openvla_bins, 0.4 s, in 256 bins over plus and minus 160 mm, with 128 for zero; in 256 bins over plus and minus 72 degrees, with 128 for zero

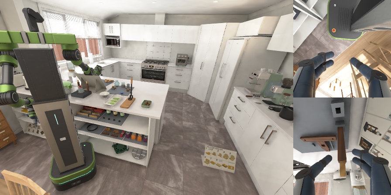R -848 -347 2049, -61 62 50, -31 40 -86, 49, tips 0 -34 146, 12 33 146, -12 33 146. L -1127 273 1256, -4 90 43, 46 40 -79, 40, tips 0 29 145, 12 -28 146, -12 -28 146. Base. Camera 1675, 4 -90 -44

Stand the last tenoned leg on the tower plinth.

127 133 130 128 128 128 101 128 128 128 128 128 128 128 128 128 128 128 128 128 128 128 81 128 128 128 128 128 128 128 128 128 128 128 128
